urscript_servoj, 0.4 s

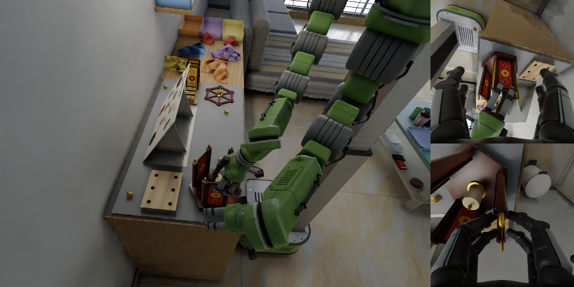R joints -65 39 10 51 125 108 120, 423 314 984, 40 0 -92, 2 100 1, 12, tips 19 -14 146, 18 14 146, -18 14 147, -18 -14 146. L joints 53 -10 84 25 137 157 -99, 383 436 1028, 11 -48 -87, 97 23 0, 126, tips 18 74 147, 18 -74 147, -18 -74 147, -18 74 147. Torso joints 830. Base. Camera 475 736 1645, -4 -68 -74, -100 -3 8
servoj([-1.1260, 0.6789, 0.1663, 0.8920, 2.1777, 1.8799, 2.0911]) # right
rq_move(231) # right
set_thumb([0.019, -0.014, 0.146]) # right
set_index([0.018, 0.014, 0.146]) # right
set_middle([-0.018, 0.014, 0.147]) # right
set_ring([-0.018, -0.014, 0.146]) # right
servoj([0.9179, -0.1743, 1.4605, 0.4354, 2.3963, 2.7426, -1.7352]) # left
rq_move(0) # left
set_thumb([0.018, 0.074, 0.147]) # left
set_index([0.018, -0.074, 0.147]) # left
set_middle([-0.018, -0.074, 0.147]) # left
set_ring([-0.018, 0.074, 0.147]) # left
set_torso([0.830])
set_base([0.000, 0.000, 0.0000])

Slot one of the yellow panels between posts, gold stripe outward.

servoj([-1.1068, 0.6194, 0.3223, 0.9786, 2.0529, 2.1281, 1.8769]) # right
rq_move(230) # right
set_index([0.018, 0.014, 0.147]) # right
servoj([0.9174, -0.1756, 1.4621, 0.4358, 2.3959, 2.7431, -1.7350]) # left
set_base([0.000, 0.000, 0.0001])
